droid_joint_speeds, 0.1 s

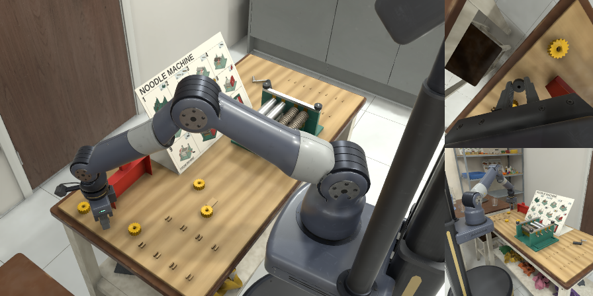R joints -24 68 54 0 58 -30, 605 240 798, 0 0 -100, 81 -59 0, 25. Torso joints 505. Base. Camera -36 744 1791, 35 -64 -69, -87 -49 1

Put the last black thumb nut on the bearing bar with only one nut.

[0.00, -0.07, -0.02, -0.01, 0.11, 0.09, 0.99, 0.001, 0.000, 0.000, 0.00]
